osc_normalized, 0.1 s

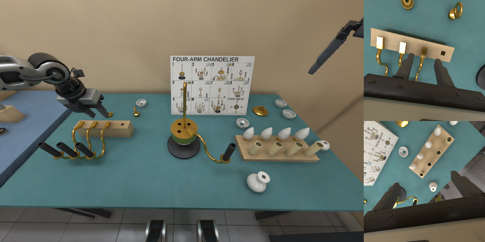R 364 -352 356, 20 -8 -98, -64 -77 -7, 110. L 480 330 143, 24 -1 -97, -1 -100 0, 45. Base. Head 0 46. Camera 121 0 475, 70 0 -72, 0 -100 0

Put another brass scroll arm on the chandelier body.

[0.000, 0.000, 0.000, 0.000, 0.000, 0.000, -1.00, 0.005, 0.003, -0.057, 0.000, 0.000, 0.000, 0.39, 0.000, 0.000, 0.000, 0.000, 0.000]
